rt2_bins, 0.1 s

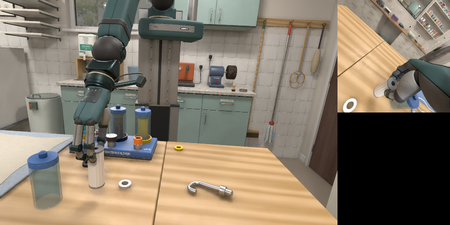R 730 -154 122, -1 0 -100, 97 -24 -1, 26, tips 16 26 124, 22 68 126, 4 66 125. Base. Camera 1137 -35 325, -96 9 -26, 8 100 5

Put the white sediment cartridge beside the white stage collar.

0 133 129 119 129 128 129 224 128 128 128 128 128 128 128 128 128 128 128 128
